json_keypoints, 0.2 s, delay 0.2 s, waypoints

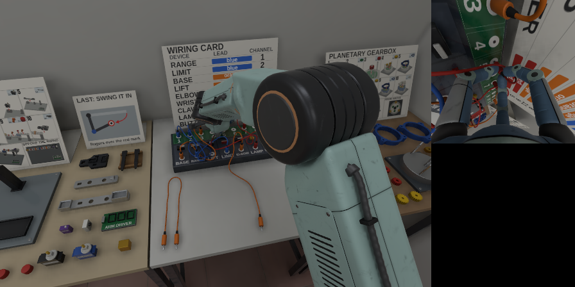R 659 50 74, 57 -31 -76, 65 -38 65, 7, tips 0 -18 147, 9 3 142, -8 3 142. Base. Camera 62 195 598, 68 -13 -72, -19 -98 0
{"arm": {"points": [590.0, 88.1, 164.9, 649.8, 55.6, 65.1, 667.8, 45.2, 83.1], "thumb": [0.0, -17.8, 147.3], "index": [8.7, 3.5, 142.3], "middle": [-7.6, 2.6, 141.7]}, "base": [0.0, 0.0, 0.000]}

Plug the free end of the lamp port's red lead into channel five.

{"arm": {"points": [594.0, 87.1, 151.5, 655.5, 53.5, 53.2, 672.4, 43.6, 70.7], "thumb": [0.0, -17.6, 146.2], "index": [-8.1, -2.8, 130.7], "middle": [7.6, -3.6, 130.6]}, "base": [-0.7, 0.5, 0.000]}
